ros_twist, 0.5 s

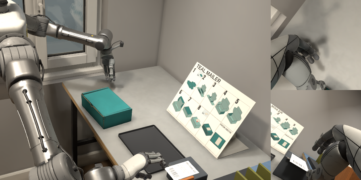R 493 -394 872, 79 3 -62, 62 3 79, 49, tips 13 18 134, 25 83 136, 6 83 136, -11 84 131. L 636 376 833, -7 -58 -81, -33 -75 57, 54, tips 13 -16 134, 25 -86 135, 7 -85 135, -12 -86 131. Base. Camera -52 -1256 1775, 40 77 -50, 91 -42 8

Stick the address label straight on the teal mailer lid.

right_twist: {linear: {x: 0.047, y: 0.003, z: -0.084}, angular: {x: 0.01, y: -0.22, z: 0.00}}
right_gripper: {position: 0.043}
right_thumb: {thumb_x: 0.000, thumb_y: 0.003, thumb_z: 0.000}
right_index: {index_x: 0.000, index_y: -0.004, index_z: 0.000}
right_middle: {middle_x: 0.000, middle_y: -0.004, middle_z: 0.000}
right_ring: {ring_x: 0.000, ring_y: -0.002, ring_z: 0.000}
left_twist: {linear: {x: 0.000, y: 0.000, z: 0.000}, angular: {x: 0.00, y: 0.00, z: 0.00}}
left_gripper: {position: 0.054}
left_thumb: {thumb_x: 0.000, thumb_y: 0.000, thumb_z: 0.000}
left_index: {index_x: 0.000, index_y: 0.000, index_z: 0.000}
left_middle: {middle_x: 0.000, middle_y: 0.000, middle_z: 0.000}
left_ring: {ring_x: 0.000, ring_y: 0.000, ring_z: 0.000}
cmd_vel: {linear: {x: 0.000, y: 0.000}, angular: {z: 0.000}}
